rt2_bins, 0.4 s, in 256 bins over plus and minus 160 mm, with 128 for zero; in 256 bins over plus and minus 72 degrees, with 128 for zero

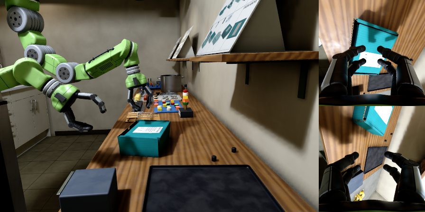R 587 -1 177, 70 31 -64, 51 41 75, 59, tips 18 -38 147, 18 37 146, -18 37 146, -18 -37 146. L 628 279 162, 21 6 -98, 89 40 21, 26, tips 18 19 146, 18 -22 146, -18 -22 146, -18 23 146. Base. Camera 1040 -555 361, -36 91 -21, 93 36 -3

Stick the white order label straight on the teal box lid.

0 128 128 128 128 128 128 135 128 128 128 128 128 128 128 128 128 128 128 128 195 96 108 131 129 106 237 128 122 128 128 133 128 128 133 128 128 121 128 128 128 128
